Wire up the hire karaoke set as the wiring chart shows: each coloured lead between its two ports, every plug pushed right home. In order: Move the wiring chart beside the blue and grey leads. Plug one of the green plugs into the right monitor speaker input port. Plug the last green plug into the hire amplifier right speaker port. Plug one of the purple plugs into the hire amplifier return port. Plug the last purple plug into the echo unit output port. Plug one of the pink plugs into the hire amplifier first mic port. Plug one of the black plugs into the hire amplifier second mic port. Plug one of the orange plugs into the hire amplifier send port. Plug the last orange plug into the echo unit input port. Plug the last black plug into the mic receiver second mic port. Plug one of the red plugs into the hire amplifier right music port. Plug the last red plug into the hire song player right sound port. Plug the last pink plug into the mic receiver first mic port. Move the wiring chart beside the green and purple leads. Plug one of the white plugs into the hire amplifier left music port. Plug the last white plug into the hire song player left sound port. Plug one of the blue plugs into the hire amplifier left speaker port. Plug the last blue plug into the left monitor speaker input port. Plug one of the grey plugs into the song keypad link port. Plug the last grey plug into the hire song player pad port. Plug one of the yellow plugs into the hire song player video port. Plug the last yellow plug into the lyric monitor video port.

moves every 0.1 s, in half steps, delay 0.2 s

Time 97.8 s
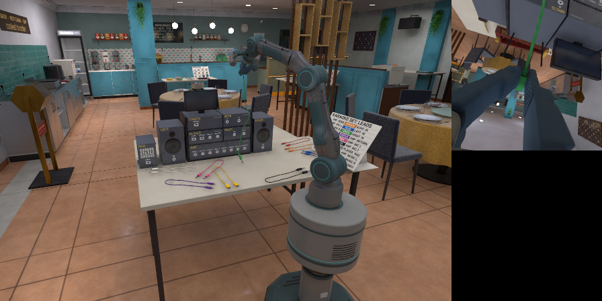C521 R524539673476564573405500469011e595534558

E560480
E595469
E623459
E640453
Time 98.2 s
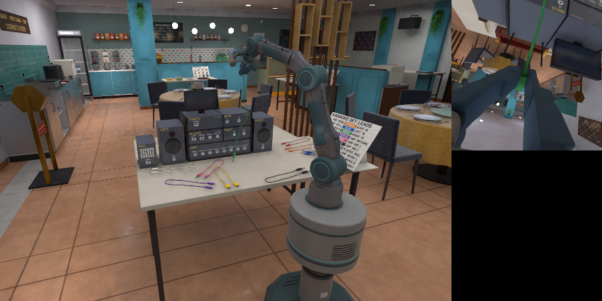C521 R524539673476564573405500469011e595534558

E643452
E633456
E609464
E575475
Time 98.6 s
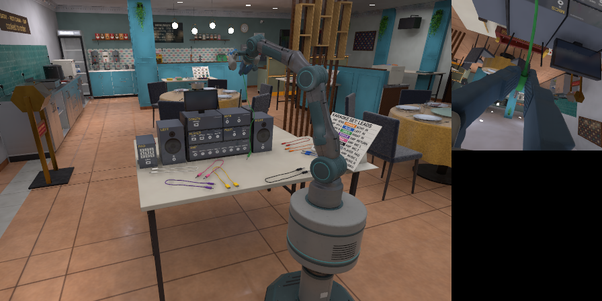C521 R524539673476564573405500468011e595534558

hold
hold
hold
hold
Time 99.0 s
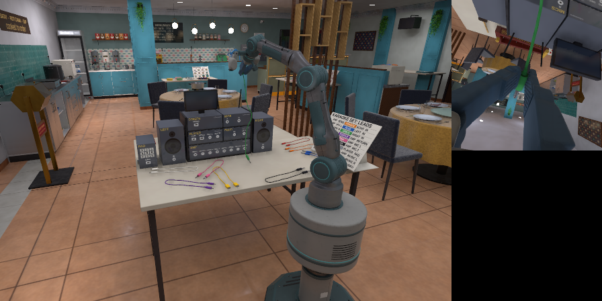C521 R524539673476564573405500468011e595534558

hold
hold
hold
hold
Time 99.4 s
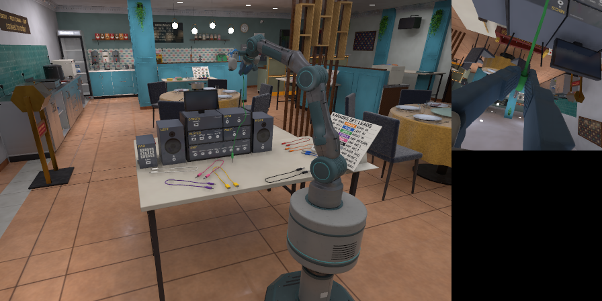C521 R524539673476564573405500469011e595534558

hold
hold
hold
hold
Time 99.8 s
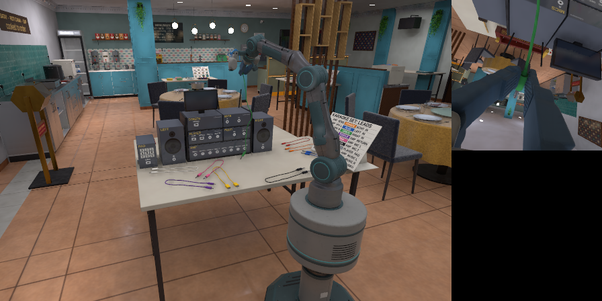C521 R524539673476564573405500469011e595534558

hold
hold
hold
E496501
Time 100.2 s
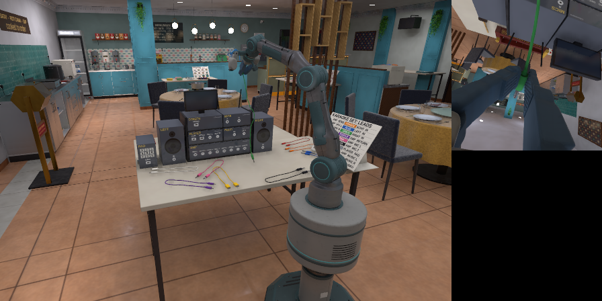C521 R524539673476564573405500468011e595534558

E477508
E447518
E412529
E382539
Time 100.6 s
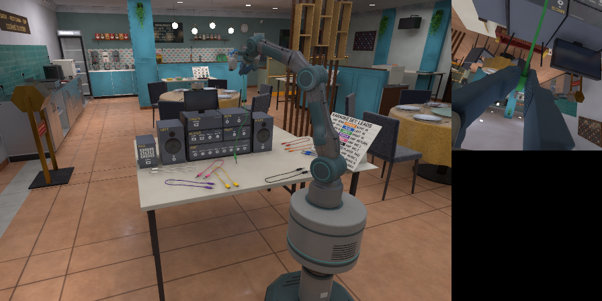C521 R524539673476564573405500469011e595534558

E362546
E356548
E364545
E385538
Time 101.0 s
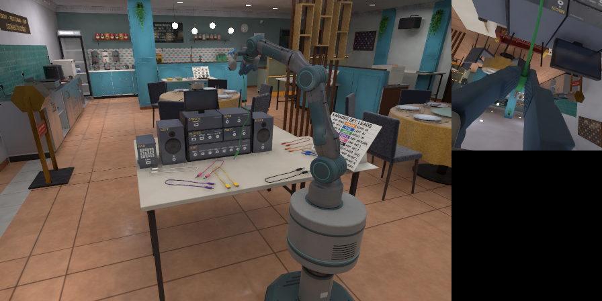C521 R524539673476564573405500469011e595534558

E417528
hold
hold
hold
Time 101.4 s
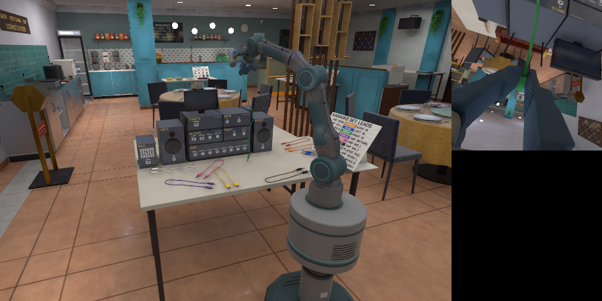C521 R524539673476564573405500469011e595534558

hold
hold
hold
hold
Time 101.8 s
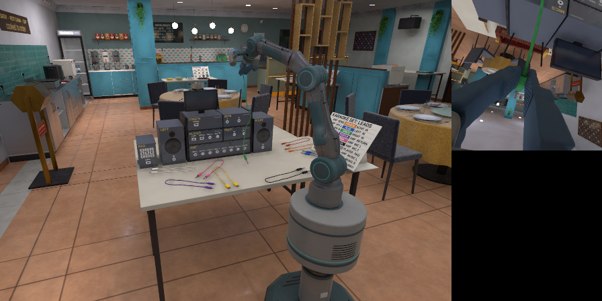C521 R524539673476564573405500469011e595534558

hold
R504514495498500499500
R507536492494500498500
R508560488492500497500
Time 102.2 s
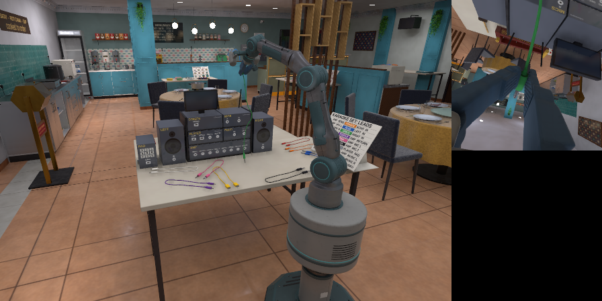C521 R524539673476564573405500469011e595534558

R511574485491500497500
R515582486491500497500
R518582491489500496500
R520578490489500496500
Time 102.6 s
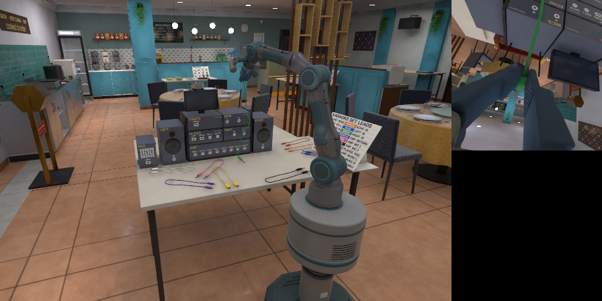C521 R525551671477568570405500469011e598533555

R523574487488500498500
R534564480490500499500
R546558477491500497500
R556558478489500496500
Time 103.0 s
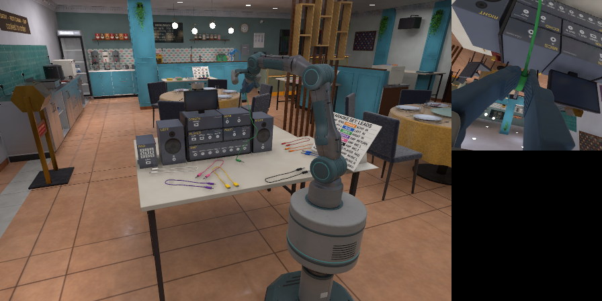C521 R528569669479573564405500469011e600532553

R556562483489500496500
R558564484489500496500
R558562479491500495500
R558558479491500495500
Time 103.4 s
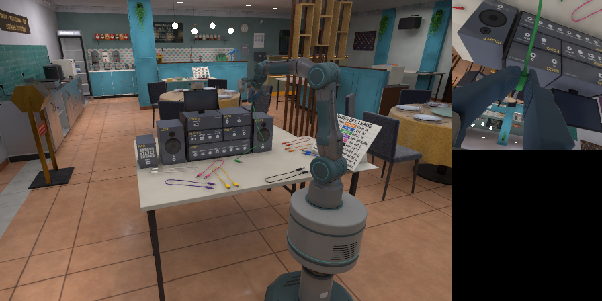C521 R538582665480578559405499468011e605530549

R555556481491500497500
R553556480489500496500
R554556478489502496500
R556556479491502497500
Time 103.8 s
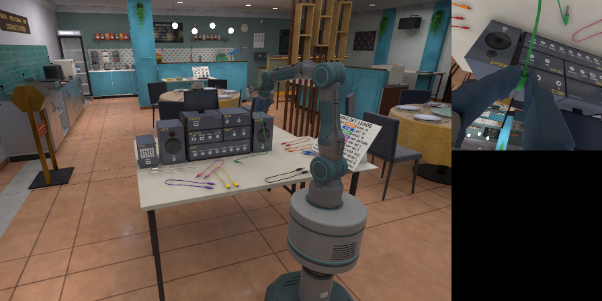C521 R550595662482582554405500468011e609530545

R556554483491500497500
R554556488489500494500
R547560492489500494500
R538568500487498496500
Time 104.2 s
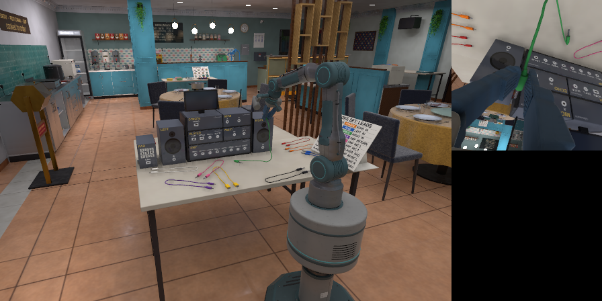C521 R561607658484586548405499468011e611529544

R535572510487498496500
R530574517487498495500
R525574519487498494500
R525572519487498493500
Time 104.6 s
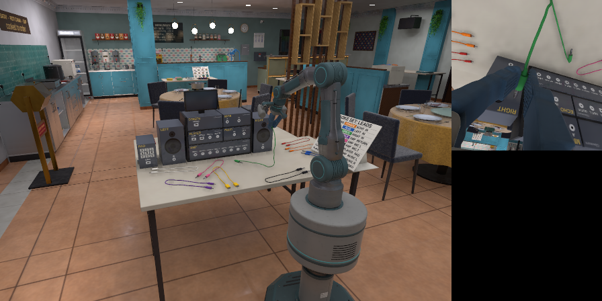C521 R570622658486591539406500467011e610530550

R525572519487498495500
R525572520487498495500
R520572520487498495500
R512570526491500497500
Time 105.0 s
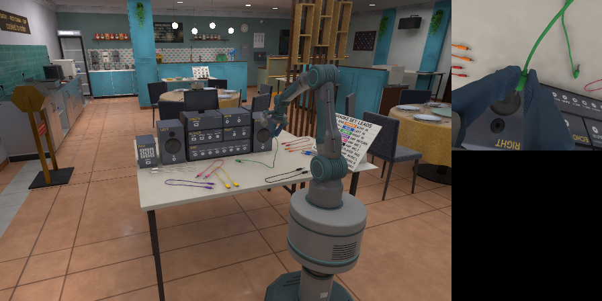C521 R575638663489595530406500466011e607533563

R503566531494500498500
R492562538
R486558544
R483554545500500500500
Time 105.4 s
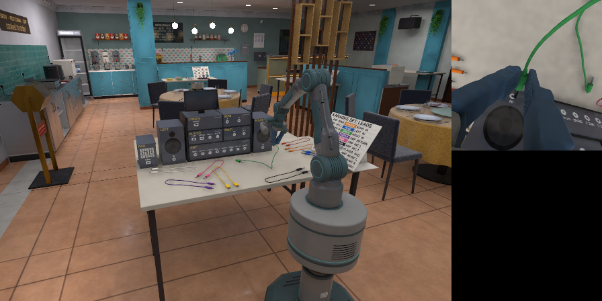C521 R578653669491597522406499465011e604539577

R481550546
R481544546
R484536543
R489520536
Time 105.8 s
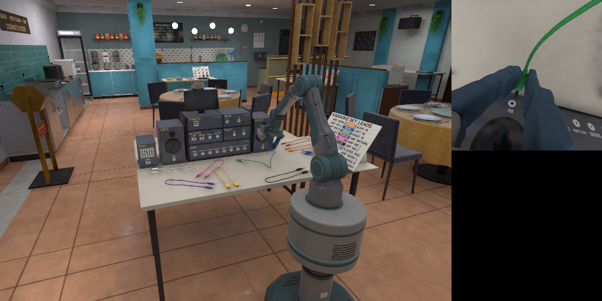C521 R574666678492597521406500465011e600548590

R491506529
R494498515
R499498504
hold
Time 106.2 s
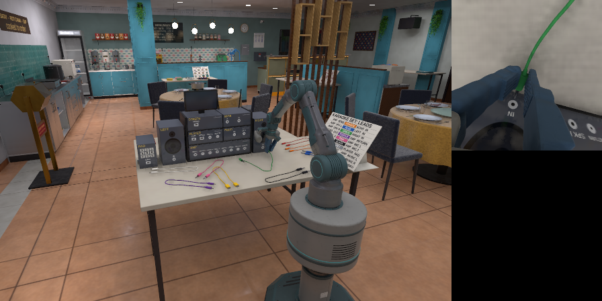C521 R571671687492597521406500465011e598554597

hold
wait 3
R498498499
hold
hold
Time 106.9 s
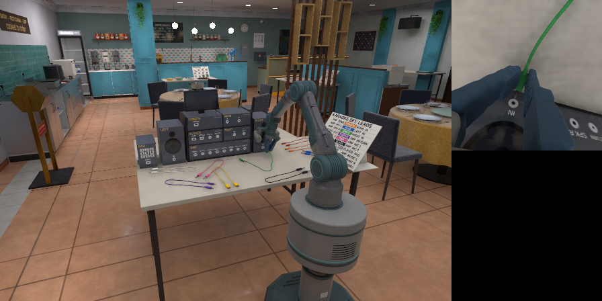C521 R571671687492597521406500465011e598554598

hold
R499496502
R495496509
R493498512
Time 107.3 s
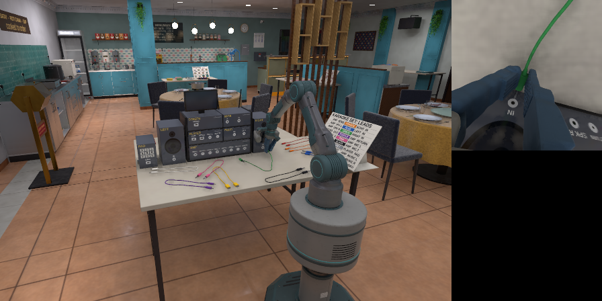C521 R571671688492597521406500465011e598554598

R494498515
R498496512
R500496506
R499496502
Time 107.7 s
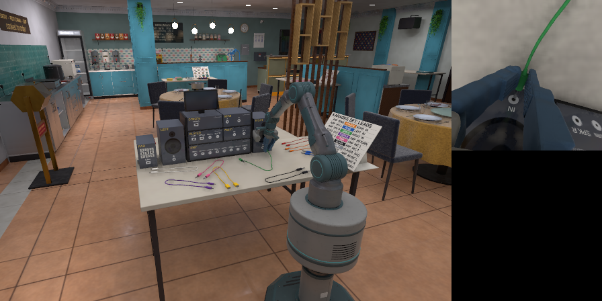C521 R569671691492597521406500465011e597556600

hold
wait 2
R499498502
R498498506
R496498509
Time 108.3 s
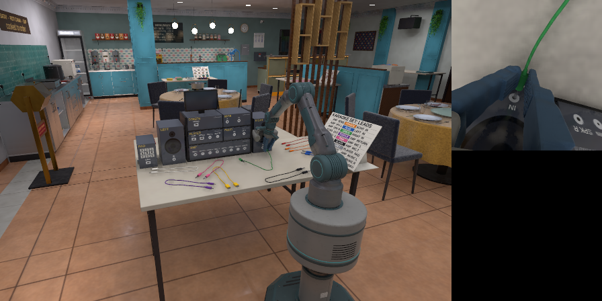C521 R569671691492597521406500465011e597557600

R496498511
R496498511
R496496511
R495496513
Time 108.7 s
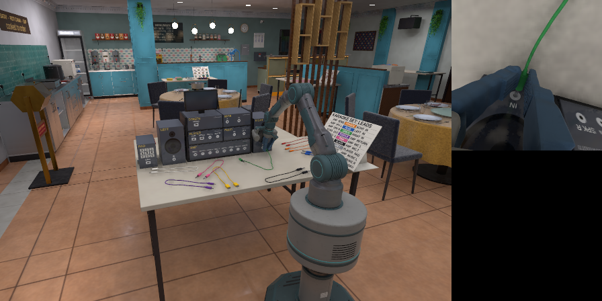C521 R568671693492597521406500465011e596558602

R494496515
R495496513
R496496511
R498496512
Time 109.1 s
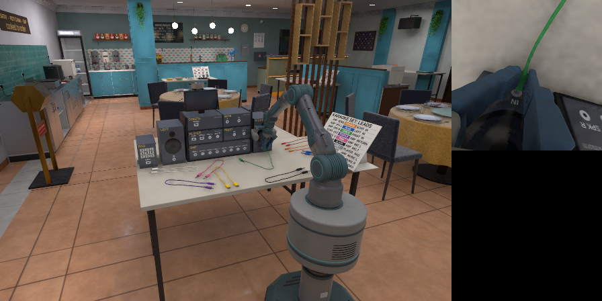C521 R568671696492597521406500465011e596560603

R497496514
hold
hold
hold
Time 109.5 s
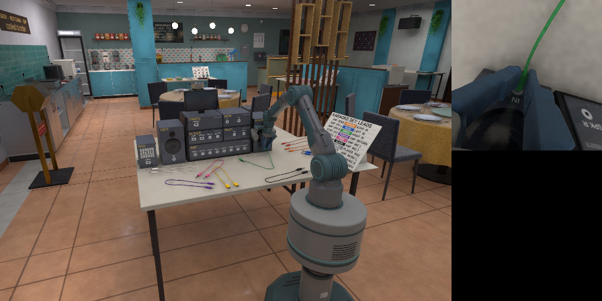C521 R567671697492598521406500465011e596561604

R500496506
R499496508
R498496510
hold
R497496507
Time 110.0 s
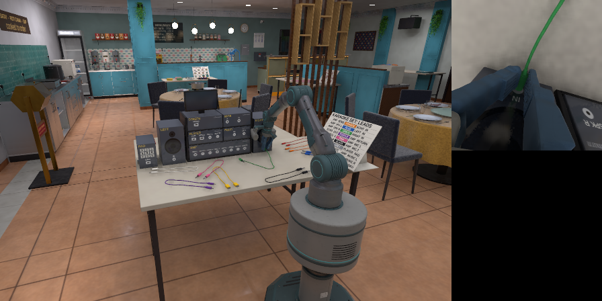C521 R567671698492597521406499465011e595561605

R496496509
hold
hold
hold
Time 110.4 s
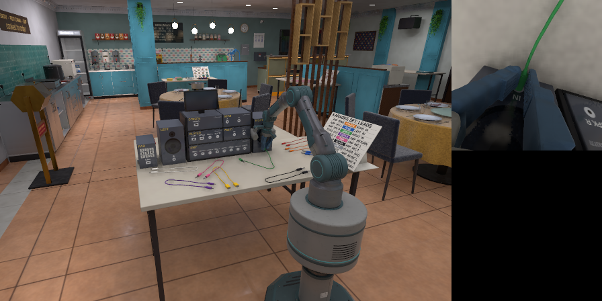C521 R567671699492598521406500465011e595562605

R498496510
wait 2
R500498506
R500498504
R501498503
R503496499
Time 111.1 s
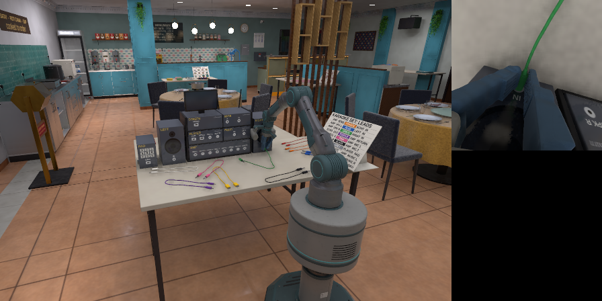C521 R567671699492598521406499465011e595562606

hold
hold
R503496499503500499515
R503496499501500498511
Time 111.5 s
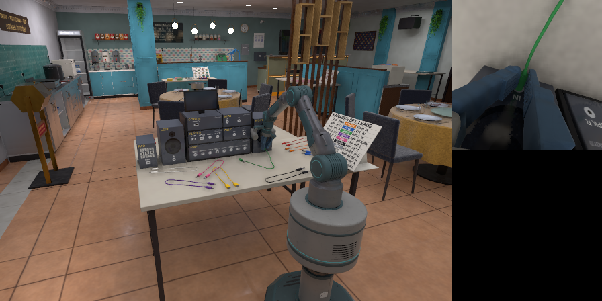C521 R567671699492597521406499465011e595562605

R501496498500500500500
hold
R503498499
hold
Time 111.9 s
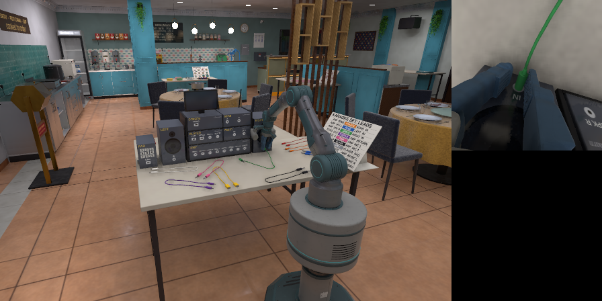C521 R567671699492597521406500465022e595562605

hold
R504486491
R505472482
R507456471
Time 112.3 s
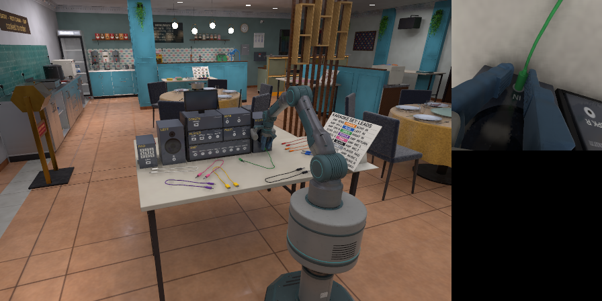C521 R567671699492597521406500465022e595562605

R508448462
R508448456
R506452455
R502456456
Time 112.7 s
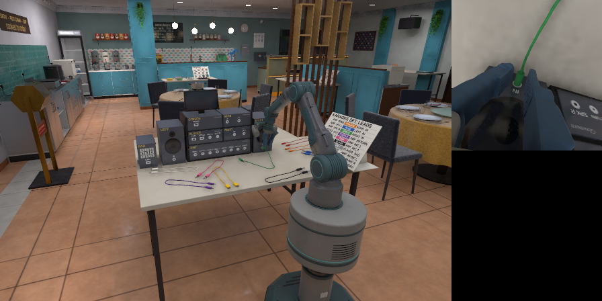C521 R568662692492597522406500465022e597555599

R495456456498498499500
R487458456498494499500
R480460458496492499500
R475462455496492499500
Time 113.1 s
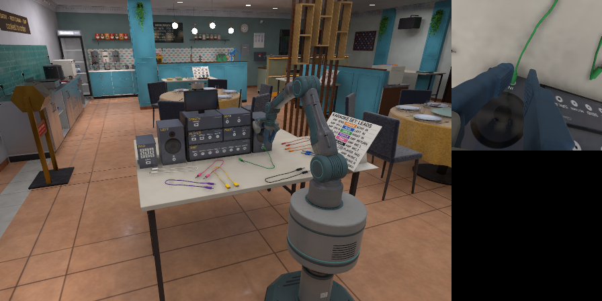C521 R568653683492597521407500464022e599548590

R472464453496492498500
R471464452496492498500
R471466452496492498500
R472468456496492498500
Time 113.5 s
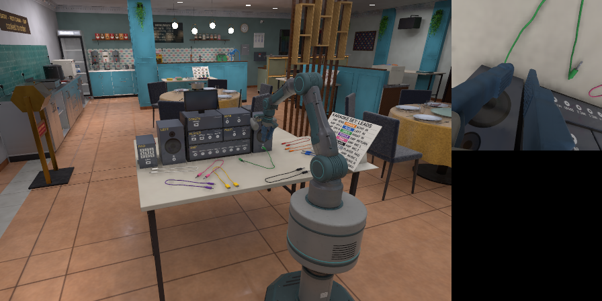C521 R562646674492598519409500458022e598543582

R476472462496492498500
R481478470
R488484480497496501500
R495490488
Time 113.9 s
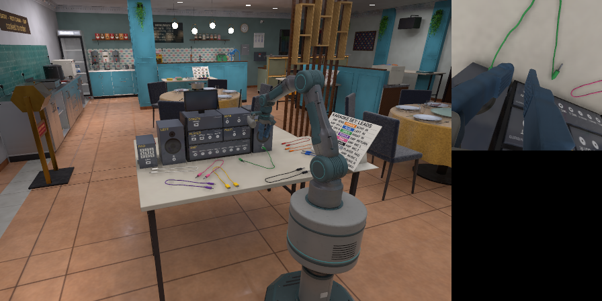C521 R557640666492598517412501453022e598540575

hold
hold
hold
R491506500496502503503
R478518499493502508500
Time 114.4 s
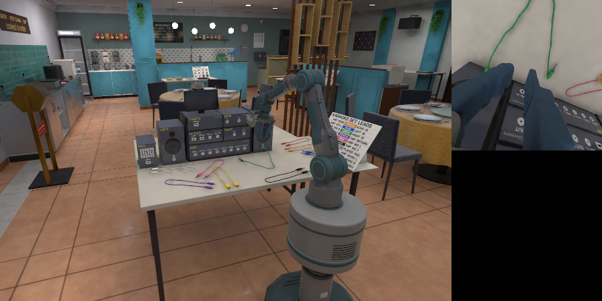C521 R555639664492598516412500452022e598539574

R462532502490502510500
R454538506488502514496
R453542505487502516500
R454540504488502516500
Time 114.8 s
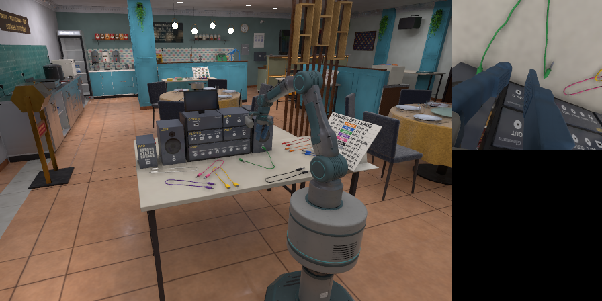C521 R551642664488599511412494453025e596541578

R453540502486502516500
R453538503486502516500
R455540504487502516500
R455540503489502517500
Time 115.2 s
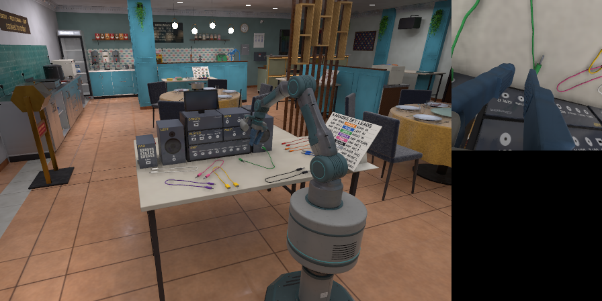C521 R541652665477597502412480456021e591548586

R460544503490502515500
R466546500491502512500
R471544498495500509500
R476540496496500505500
